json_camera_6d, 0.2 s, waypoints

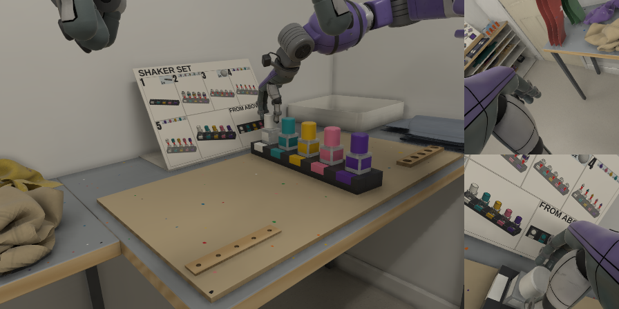R 107 -107 996, 6 95 30, -41 -25 88, 46, tips 15 16 124, 24 77 126, 6 77 126, -10 41 66. L -6 -68 175, 5 95 29, 99 -9 12, 96, tips 15 12 123, 21 -106 124, 4 -106 125, -13 -107 122. Base. Camera 318, -5 -95 -30
{"right": {"position": [0.107, -0.107, 0.996], "rotation": [-0.911, 0.171, -0.376, -0.409, -0.250, 0.877], "gripper": 0.046, "thumb": [0.015, 0.016, 0.124], "index": [0.024, 0.077, 0.126], "middle": [0.006, 0.077, 0.126], "ring": [-0.010, 0.041, 0.066]}, "left": {"position": [-0.006, -0.068, 0.175], "rotation": [-0.144, -0.285, 0.948, 0.988, -0.089, 0.123], "gripper": 0.096, "thumb": [0.015, 0.012, 0.123], "index": [0.021, -0.106, 0.124], "middle": [0.004, -0.106, 0.125], "ring": [-0.013, -0.107, 0.122]}, "base": [0.000, 0.000, 0.000]}

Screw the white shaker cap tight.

{"right": {"position": [0.107, -0.107, 0.996], "rotation": [-0.632, 0.267, -0.727, -0.773, -0.149, 0.617], "gripper": 0.047, "thumb": [0.015, 0.016, 0.124], "index": [0.024, 0.078, 0.126], "middle": [0.006, 0.077, 0.126], "ring": [-0.010, 0.041, 0.066]}, "left": {"position": [-0.006, -0.068, 0.175], "rotation": [-0.144, -0.284, 0.948, 0.988, -0.089, 0.124], "gripper": 0.096, "thumb": [0.015, 0.012, 0.123], "index": [0.021, -0.106, 0.124], "middle": [0.004, -0.106, 0.125], "ring": [-0.013, -0.107, 0.122]}, "base": [0.000, 0.000, 0.000]}
